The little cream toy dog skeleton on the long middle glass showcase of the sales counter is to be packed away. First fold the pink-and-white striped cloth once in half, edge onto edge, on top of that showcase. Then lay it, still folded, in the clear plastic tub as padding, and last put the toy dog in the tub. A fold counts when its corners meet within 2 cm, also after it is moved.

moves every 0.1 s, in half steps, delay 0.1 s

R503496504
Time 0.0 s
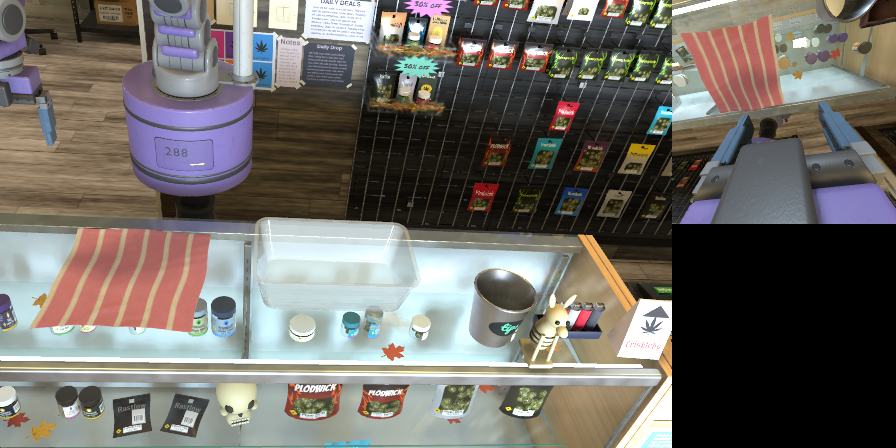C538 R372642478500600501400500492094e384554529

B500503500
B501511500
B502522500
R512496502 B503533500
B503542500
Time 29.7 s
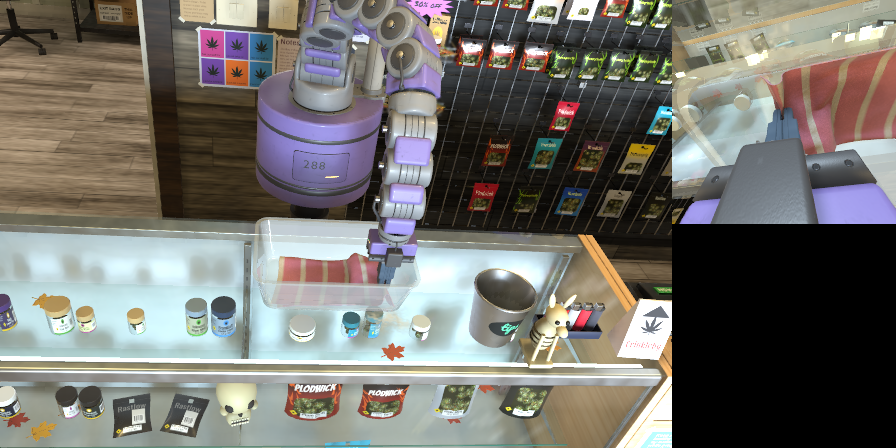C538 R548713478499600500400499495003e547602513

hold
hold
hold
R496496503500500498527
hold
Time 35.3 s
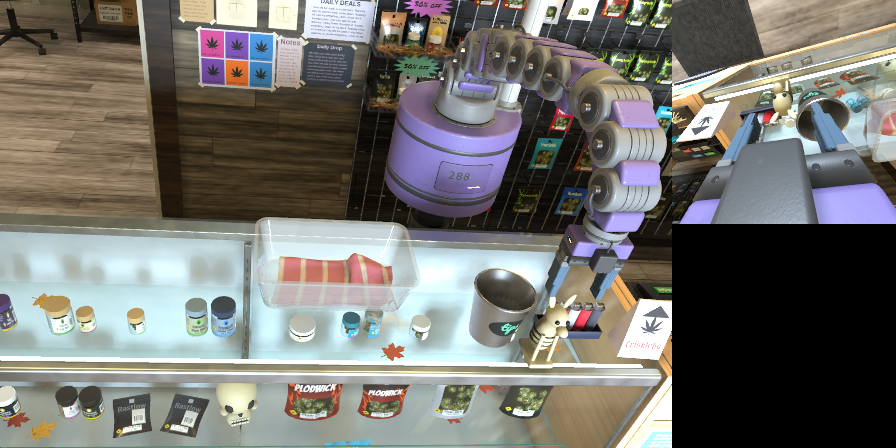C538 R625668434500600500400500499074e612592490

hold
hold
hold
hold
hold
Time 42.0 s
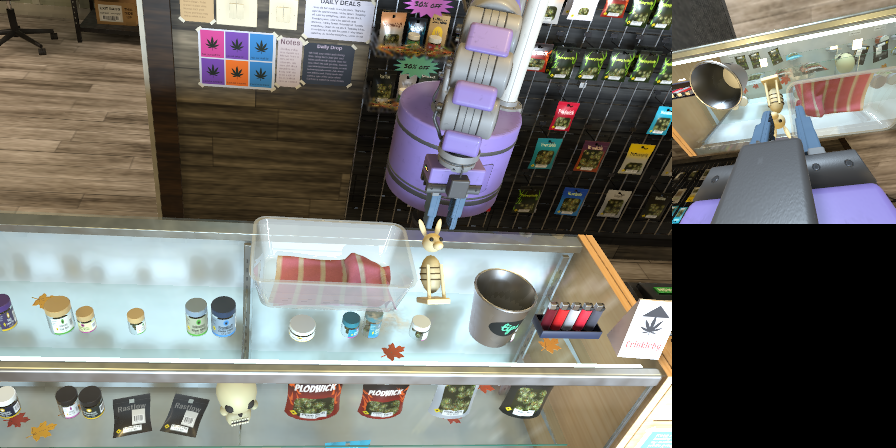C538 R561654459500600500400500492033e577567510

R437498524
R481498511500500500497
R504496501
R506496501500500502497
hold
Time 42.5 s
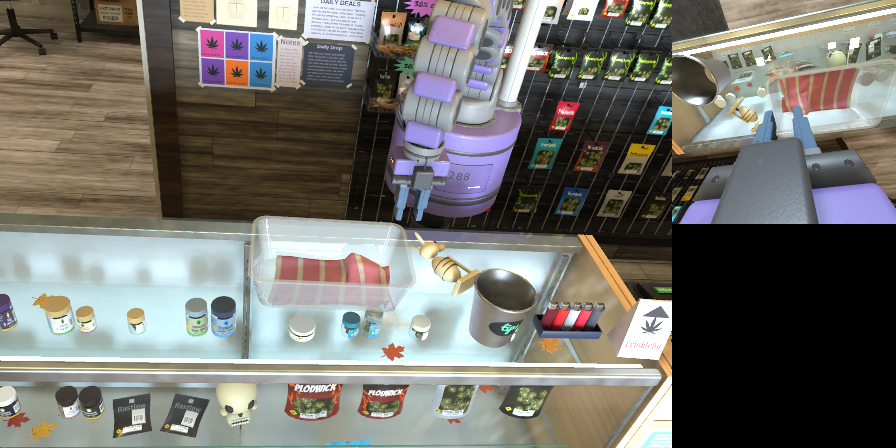C538 R549654462500600500400500492024e568568513

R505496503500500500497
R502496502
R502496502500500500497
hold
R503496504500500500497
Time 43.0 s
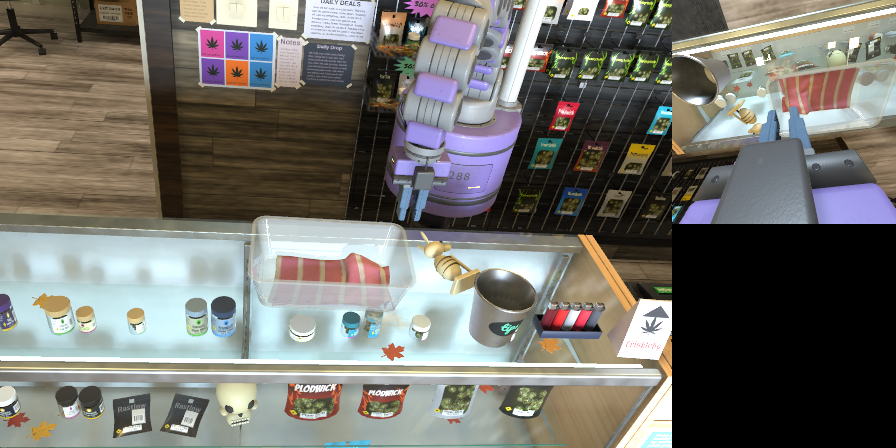C538 R550654462500600500400500492018e568568513

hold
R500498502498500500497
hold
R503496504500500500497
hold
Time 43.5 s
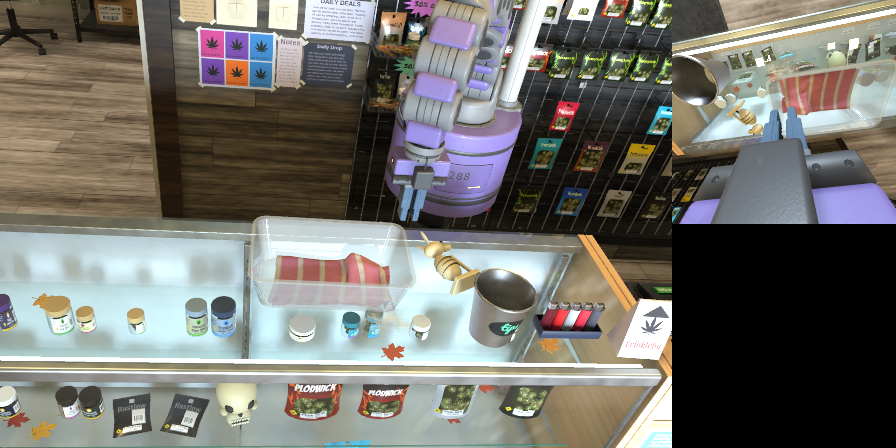C538 R549654462500600499400500492007e568568513

R502496502500500502497
hold
R505498505500500500537
R526510526500490500500
R556526550500476500540
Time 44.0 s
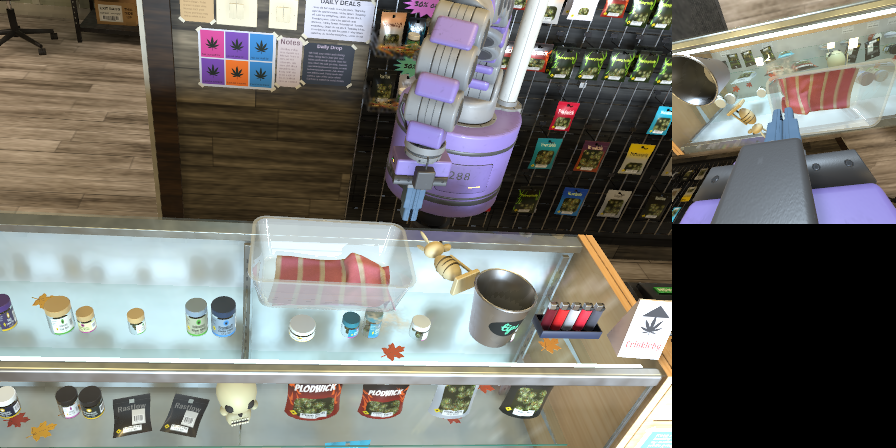C538 R551656464500600500401500489013e570567515

R572532564500470500537
R574534566500470500540
R574534566500468500500
R574534566500468500536
R570538562500468500500
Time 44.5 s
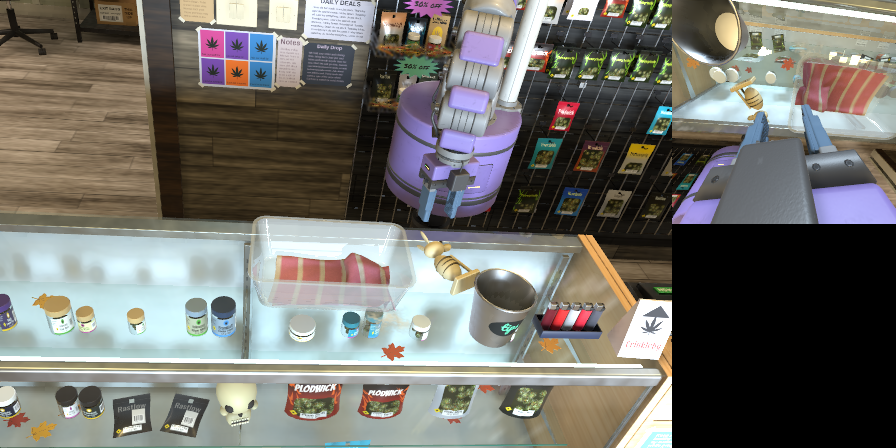C538 R571666481499600499408499461058e581562524

R568548561502468498525
R561558554502476498500
R549570545500486500510
R538584535500492500500
R528590526
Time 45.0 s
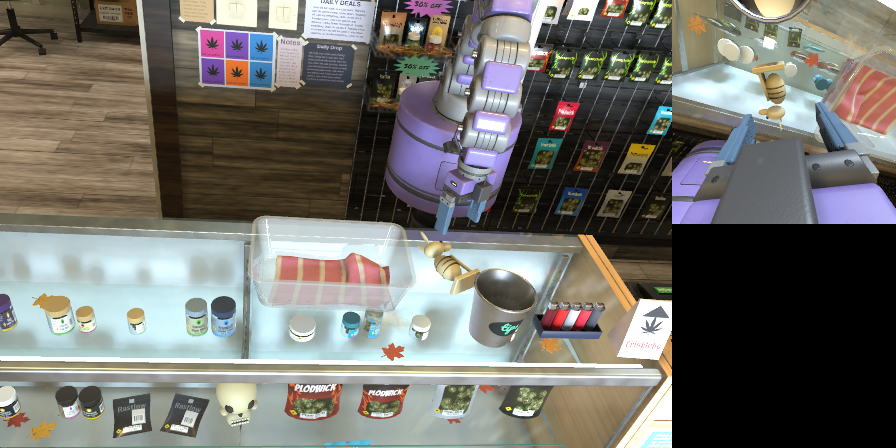C538 R585682493499600499417499444086e588566525

R515560516
R505520507
hold
hold
hold
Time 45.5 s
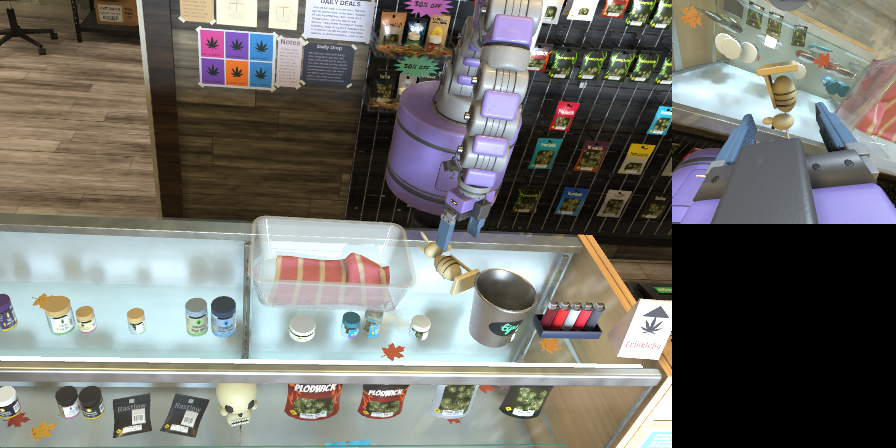C538 R587692496500600500417500444086e590575521

hold
hold
R502498502
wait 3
R497540505500498500495
R495582507500496500491
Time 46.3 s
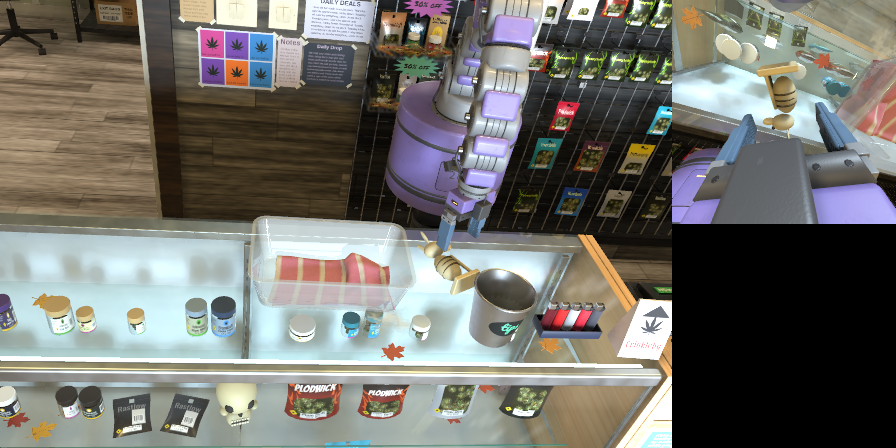C538 R588693496500600500417500444086e590575521

R495588507
R497574507500498500495
R499560506
R499554504
R500532502
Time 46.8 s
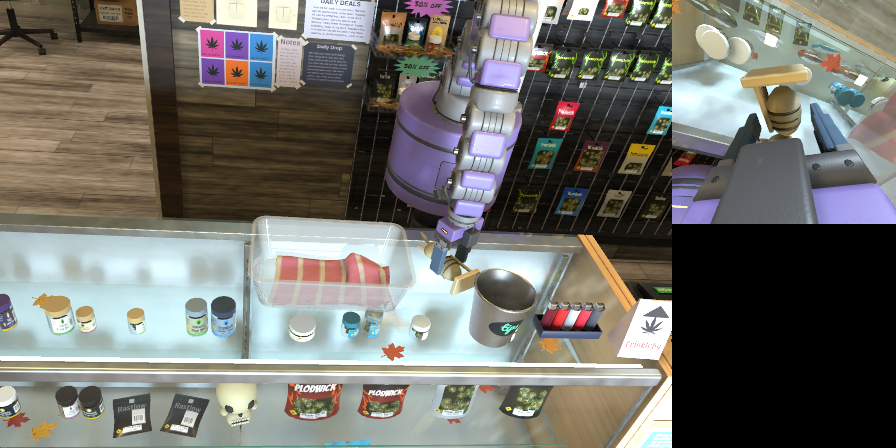C538 R587715497500600501419500442072e587595511

hold
hold
hold
R500498502500500500496
hold
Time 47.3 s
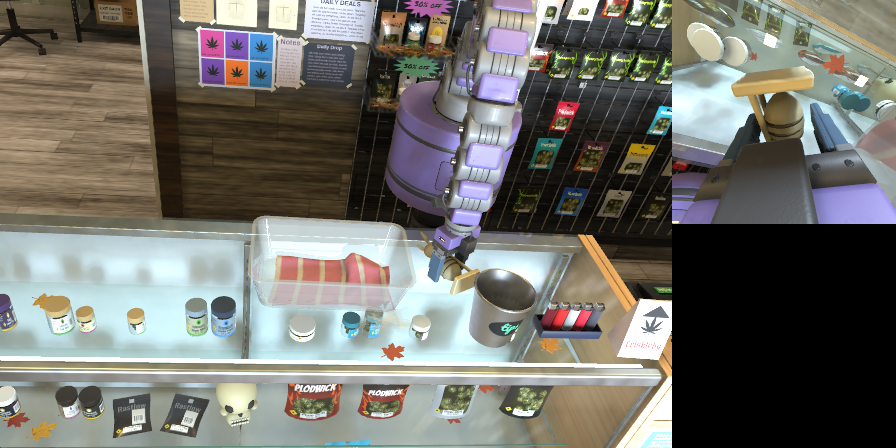C538 R587718497500600500419500442072e587596510

R500496502500500500496
hold
R500498502500500500496
hold
R500498502500500500496
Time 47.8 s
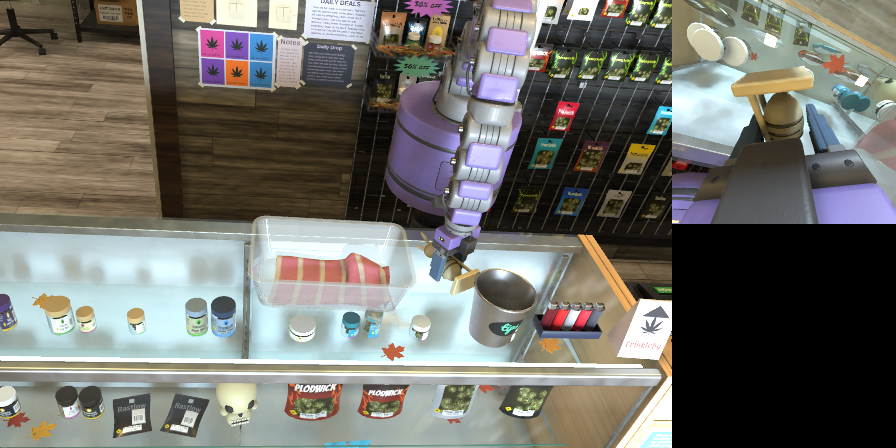C538 R587718497500600500419500442061e587596510

hold
R500496502498500500496
hold
R501498504500500500496
hold
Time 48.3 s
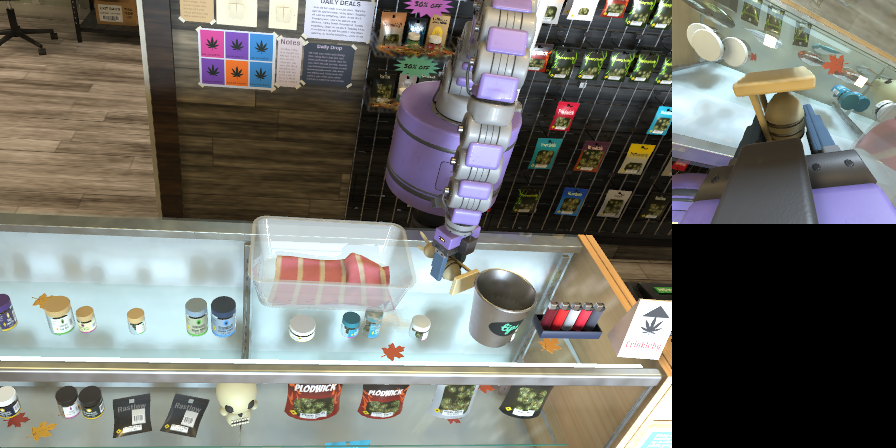C538 R587718497500600500419500442053e587596510

R500496502500500500496
R500496502500500500505
hold
hold
R500452502
R500404502
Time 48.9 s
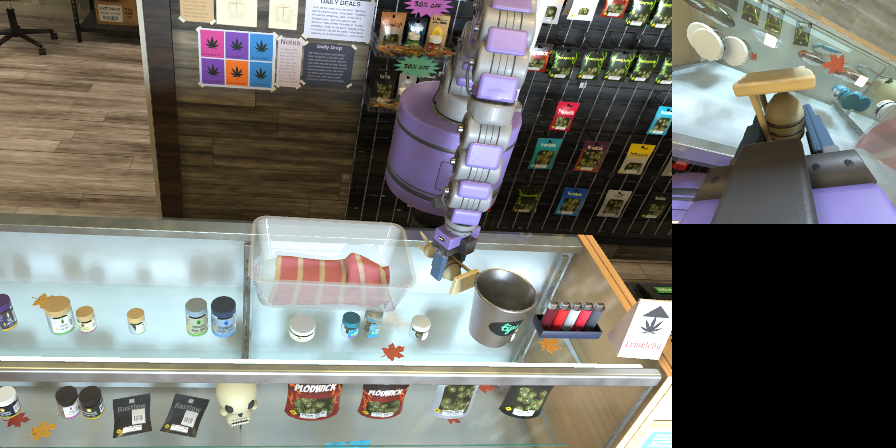C538 R587714497500600500419500442053e587593512

R500382502
R498386500
R487392496502498500500
R469402493502494500500
R437434487500484500500
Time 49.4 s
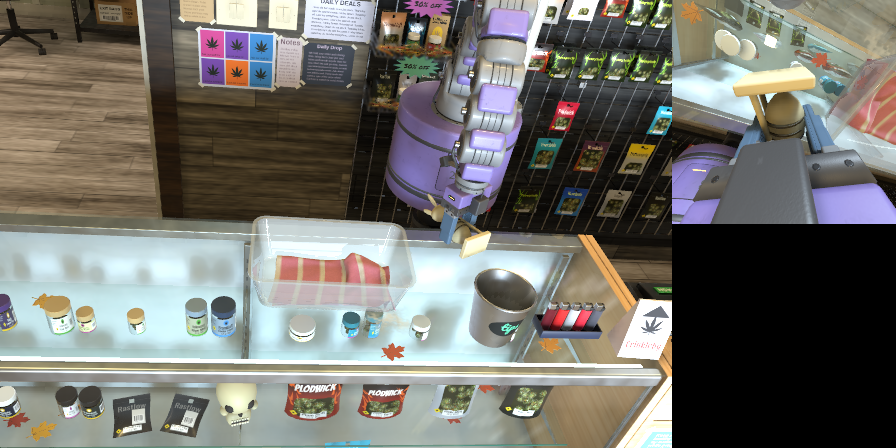C538 R584685496500600500420500440053e586570525

R408464477500474500500
R393484473500470500500
R389494474498470502500
R391498476498470502500
R391498476498470502500
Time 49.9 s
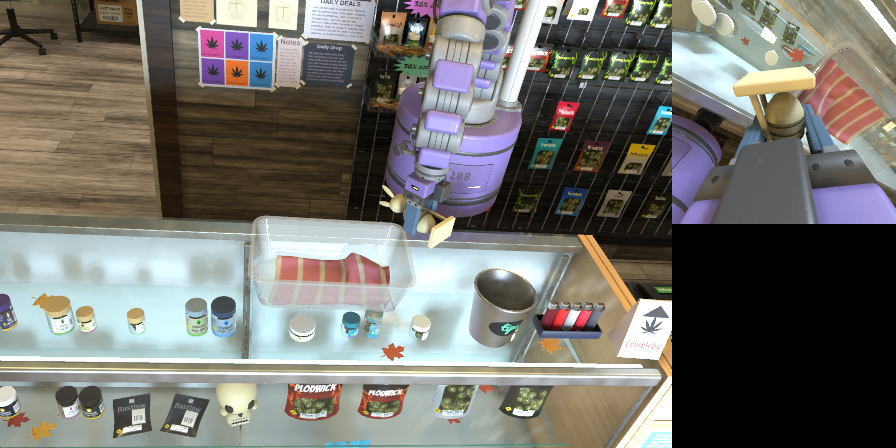C538 R557681489501600500439501421053e564572527

R391498476500472502500
R391496476498472502500
R394498477500472502500
R393498475499470504500
R399510476499468504500
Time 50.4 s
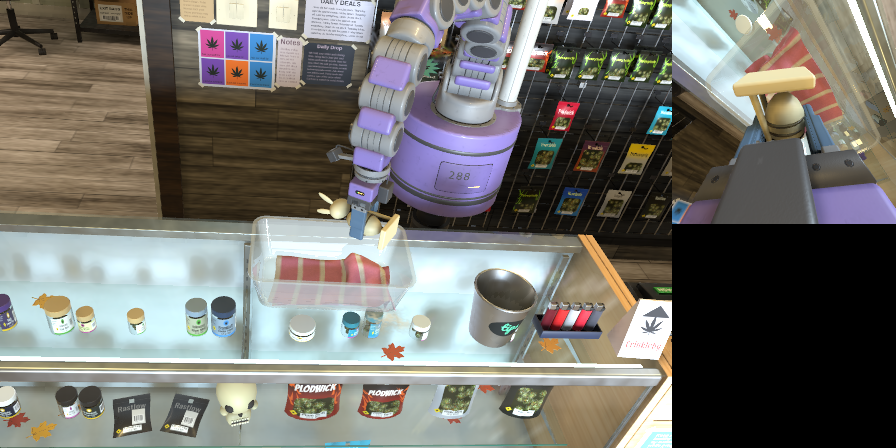C538 R527681482501600500462501408053e548582524

R408524479498468502500
R433556486500480502500
R462586491
R485598496
R500598502
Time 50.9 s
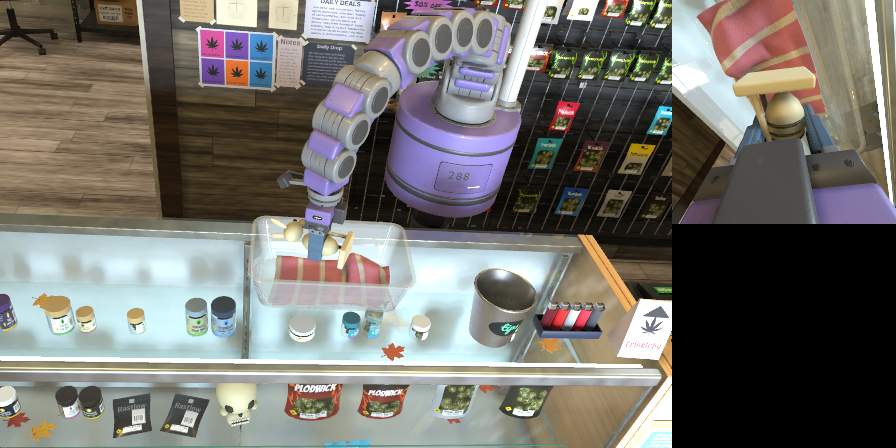C538 R511699479501600501476502403053e541601516

R504582501
R507562503
R504530499
hold
R504498501
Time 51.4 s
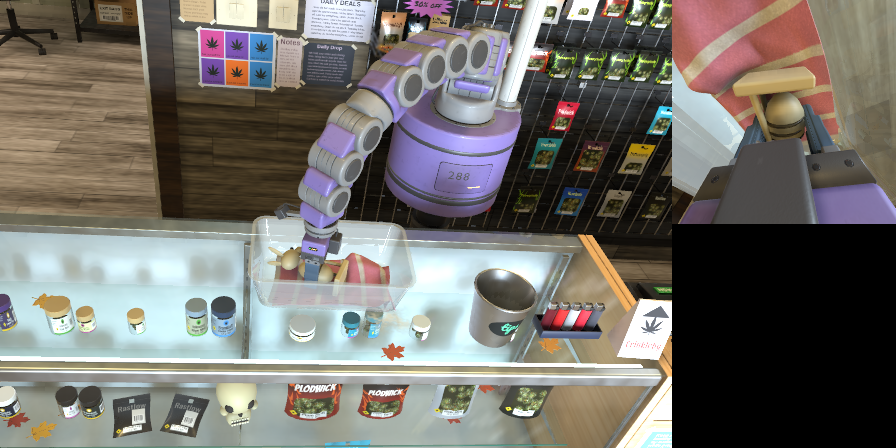C538 R511713478501600500476501403053e541611513

hold
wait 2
R503496504
R505494503
hold
hold
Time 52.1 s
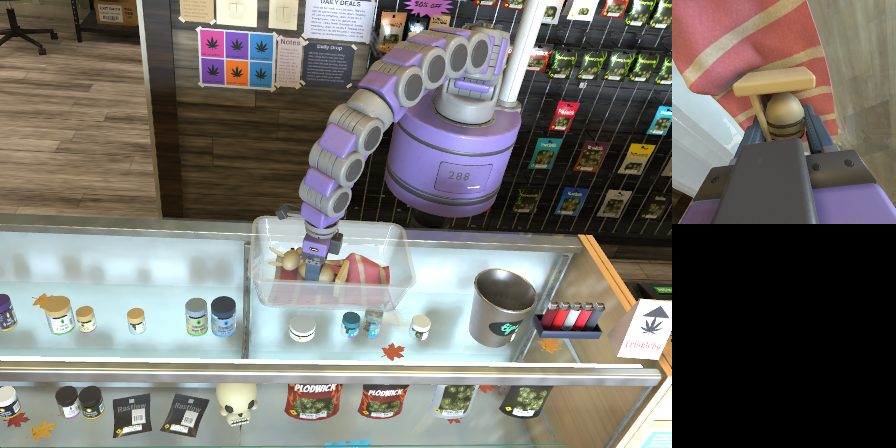C538 R511713479501600500476500403053e541611513

hold
R501500504
R501504504
R502506502
R502506502
R503506504
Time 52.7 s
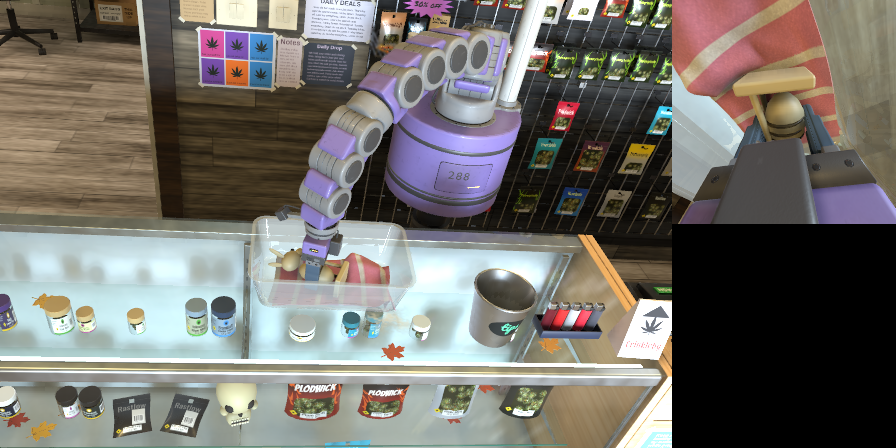C538 R511714479501600500476501403053e541613513

R503506504
R503506504
R502506502
R502496502
hold
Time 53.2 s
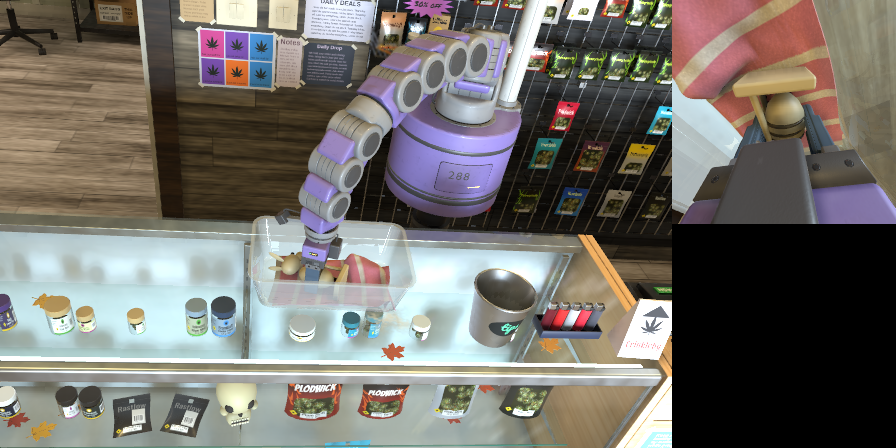C538 R511716479501600500476500403053e541614512

hold
hold
hold
hold
R503496504500500500520
hold
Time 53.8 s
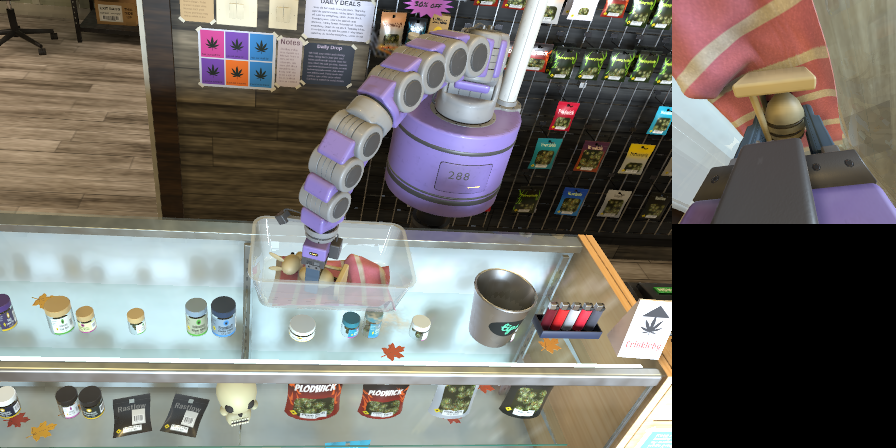C538 R512716479501600500476500403053e541614512

hold
R500496502
R500494502
R502462502
R502420502
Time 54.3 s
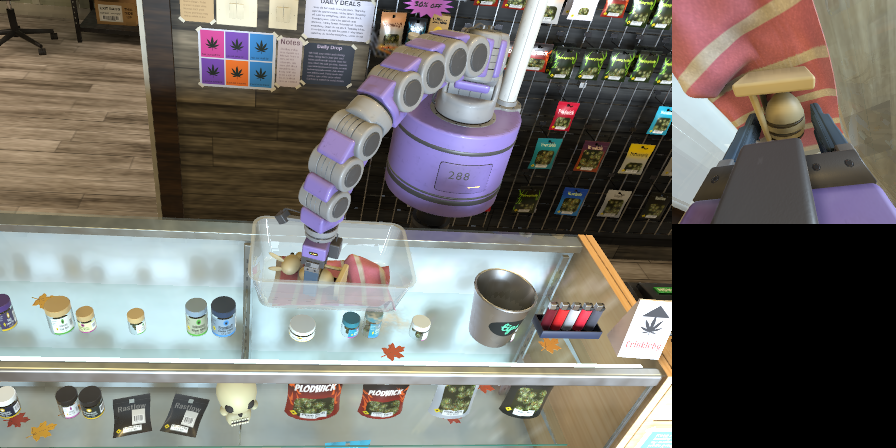C538 R511715479501600501476501403073e541611513

R503394504
R502390502
R505392507
R511394517
R518396528
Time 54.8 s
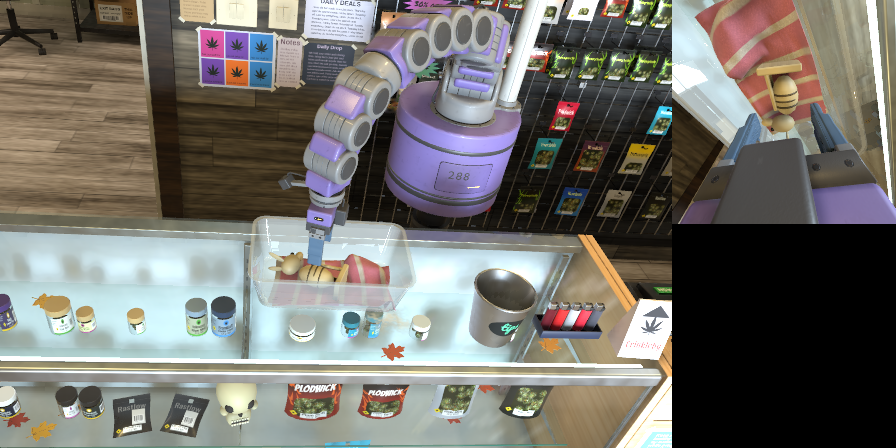C538 R513689480500600500476500403073e542590520

R523402535
R518434526
R506470513500500500500
hold
hold
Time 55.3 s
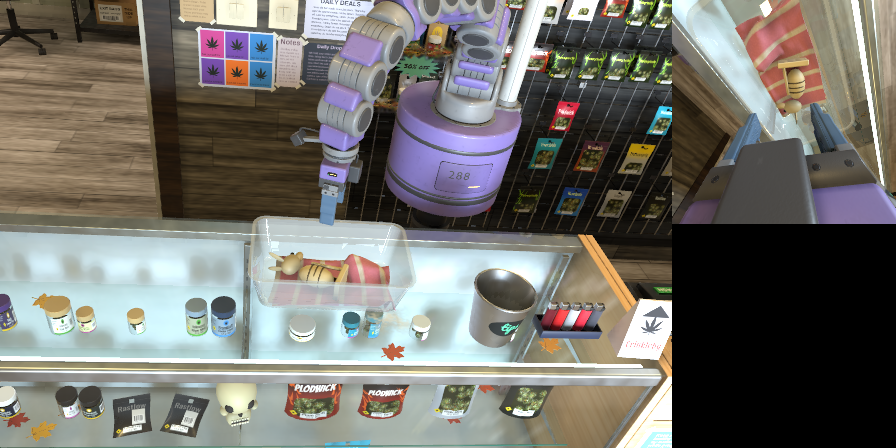C538 R516673485500600500476500403073e543578528

hold
hold
hold
hold
hold
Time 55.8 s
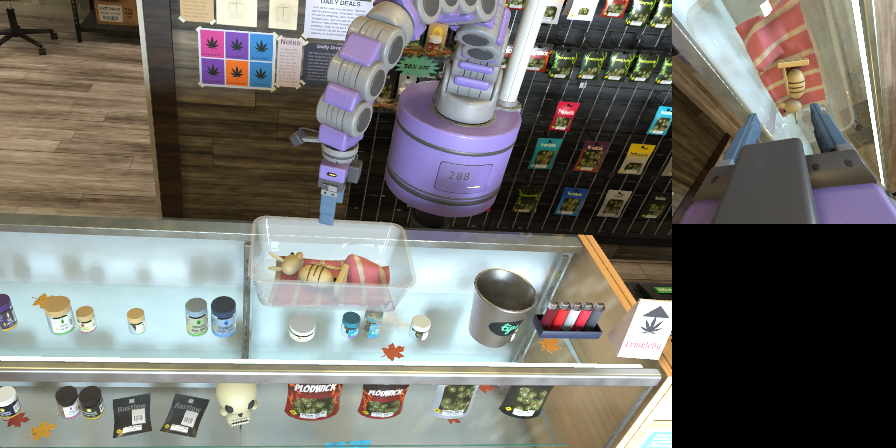C538 R516673485500600500476500403073e543578528

hold
hold
hold
hold
hold
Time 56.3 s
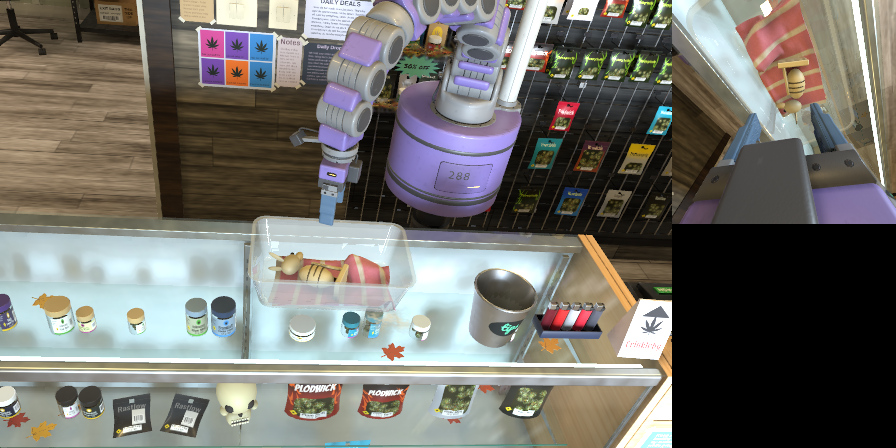C538 R516673485500600500476500403073e543578528

done
